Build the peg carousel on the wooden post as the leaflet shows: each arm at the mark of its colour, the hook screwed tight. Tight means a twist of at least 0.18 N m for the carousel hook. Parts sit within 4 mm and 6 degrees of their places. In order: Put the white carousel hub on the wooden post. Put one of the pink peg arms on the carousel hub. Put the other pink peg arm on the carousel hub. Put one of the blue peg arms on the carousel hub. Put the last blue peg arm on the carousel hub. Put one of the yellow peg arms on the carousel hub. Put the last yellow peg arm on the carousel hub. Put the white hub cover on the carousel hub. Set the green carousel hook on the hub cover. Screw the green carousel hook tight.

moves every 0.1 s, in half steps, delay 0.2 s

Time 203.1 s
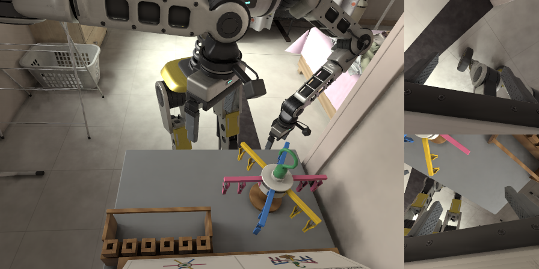C549 R512590336501600499434500424110e439531336 L597694410500600500423500436110e640588439

R498500501501500502500
hold
R500500500
hold
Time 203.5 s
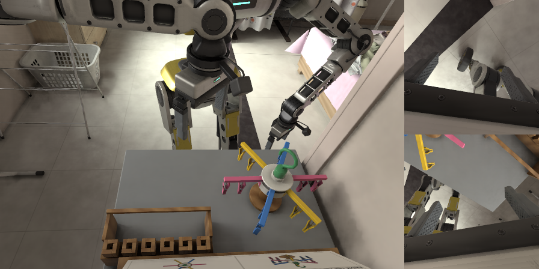C549 R508590337500600500435500424110e436532338 L597694410500600500423500436110e640588439

hold
hold
hold
hold
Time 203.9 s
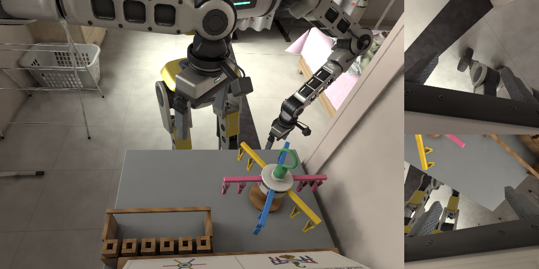C549 R508590337500600500435500424110e436532338 L597694410500600500423500436110e640588439

hold
hold
hold
hold
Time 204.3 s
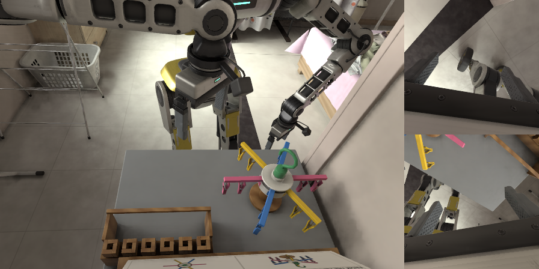C549 R508590337500600500435500424110e436532338 L597694410500600500423500436110e640588439

done
